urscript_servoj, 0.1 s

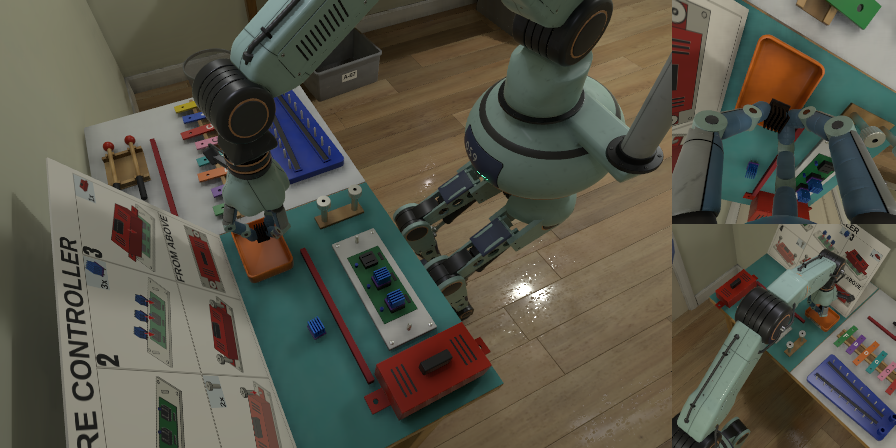R joints -14 35 75 -3 59 -167, 556 142 869, 0 0 -100, -100 -4 0, 9, tips 0 -23 147, 7 5 144, -4 5 144. Torso joints 185. Camera 573 555 1420, -19 -56 -81, -94 33 -1
servoj([-0.2466, 0.6151, 1.3099, -0.0531, 1.0370, -2.9097])
rq_move(238)
set_thumb([0.000, -0.023, 0.147])
set_index([0.007, 0.005, 0.144])
set_middle([-0.004, 0.005, 0.144])
set_torso([0.185])

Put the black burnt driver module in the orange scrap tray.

servoj([-0.2463, 0.6242, 1.3236, -0.0548, 1.0092, -2.9631])
rq_move(245)
set_thumb([0.000, 0.000, 0.135])
set_index([-0.012, -0.008, 0.129])
set_middle([0.015, -0.010, 0.129])
